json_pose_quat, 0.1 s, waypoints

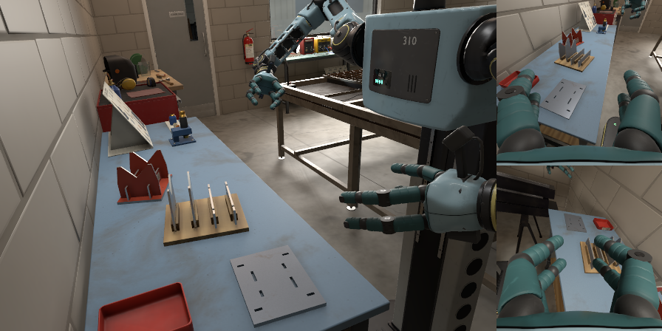R 313 -319 262, 34 89 -31, 91 -23 33, 39, tips 19 -28 131, 19 27 131, -19 27 131, -19 -27 131. L 365 266 234, 36 -90 -25, -93 -37 -2, 112, tips 19 66 131, 19 -66 131, -19 -66 131, -19 66 131. Base. Camera 661 616 477, -26 -88 -39, -95 31 -8
{"right": {"position": [0.313, -0.319, 0.262], "rotation": [0.242, -0.574, -0.569, -0.536], "gripper": 0.039, "thumb": [0.019, -0.028, 0.131], "index": [0.019, 0.027, 0.131], "middle": [-0.019, 0.027, 0.131], "ring": [-0.019, -0.027, 0.131]}, "left": {"position": [0.365, 0.266, 0.234], "rotation": [0.339, 0.649, -0.448, 0.512], "gripper": 0.112, "thumb": [0.019, 0.066, 0.131], "index": [0.019, -0.066, 0.131], "middle": [-0.019, -0.066, 0.131], "ring": [-0.019, 0.066, 0.131]}, "base": [0.000, 0.000, 0.000]}

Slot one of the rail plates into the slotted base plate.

{"right": {"position": [0.313, -0.318, 0.262], "rotation": [0.242, -0.573, -0.570, -0.537], "index": [0.019, 0.028, 0.131], "middle": [-0.019, 0.028, 0.131], "ring": [-0.019, -0.028, 0.131]}, "left": {"position": [0.366, 0.267, 0.234]}, "base": [0.005, -0.017, 0.087]}
